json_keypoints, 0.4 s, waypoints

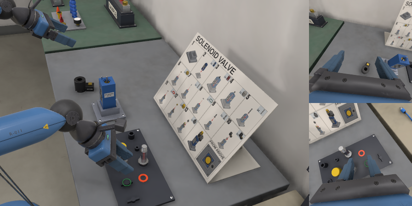R 481 -199 79, 59 -21 -78, -35 -94 0, 41. L 456 310 218, 81 8 -58, 4 -100 -8, 94. Base. Camera 284 -674 709, 38 68 -63, 90 -44 7
{"right": {"points": [410.1, -173.7, 172.5, 491.3, -171.0, 79.1, 470.3, -228.0, 79.0]}, "left": {"points": [358.2, 300.9, 287.6, 457.9, 253.4, 213.7, 453.2, 367.0, 222.4]}, "base": [0.0, 0.0, 0.000]}

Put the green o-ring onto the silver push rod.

{"right": {"points": [407.2, -192.5, 152.2, 488.7, -193.5, 59.1, 465.1, -249.5, 58.9]}, "left": {"points": [358.4, 301.0, 287.5, 458.0, 253.5, 213.6, 453.3, 367.1, 222.2]}, "base": [0.1, 0.1, 0.000]}
